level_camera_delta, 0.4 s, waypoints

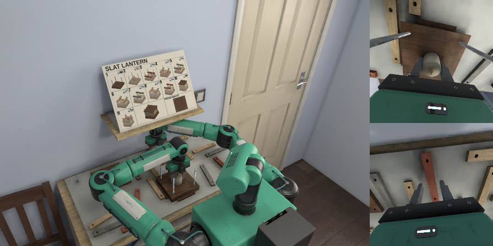R -116 1092 1248, 0 100 0, 79 0 61, 44. L 7 1076 1038, 0 100 0, 84 0 54, 43. Base. Camera 1139, 2 58 82, 100 -4 0

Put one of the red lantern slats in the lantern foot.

R501522501 L500504500499502500490 B500500500
